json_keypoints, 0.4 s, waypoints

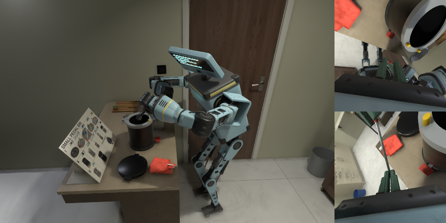R 382 76 1078, 19 68 -71, 68 -62 -41, 5. L 470 133 1150, -27 -46 -85, 17 -89 42, 19. Base. Camera 655 1130 1773, -22 -84 -50, -96 27 -5
{"right": {"points": [359.3, -5.6, 1163.5, 373.5, 83.1, 1083.0, 390.0, 68.0, 1073.0]}, "left": {"points": [502.8, 187.8, 1251.2, 473.8, 115.7, 1157.8, 467.0, 150.4, 1141.2]}, "base": [0.0, 0.0, 0.000]}

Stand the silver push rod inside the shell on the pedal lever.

{"right": {"points": [359.1, -5.4, 1163.8, 374.8, 82.0, 1082.3, 388.6, 69.3, 1074.0]}, "left": {"points": [502.8, 187.7, 1250.2, 472.2, 123.9, 1152.7, 468.7, 141.7, 1144.2]}, "base": [-0.1, 0.1, 0.000]}
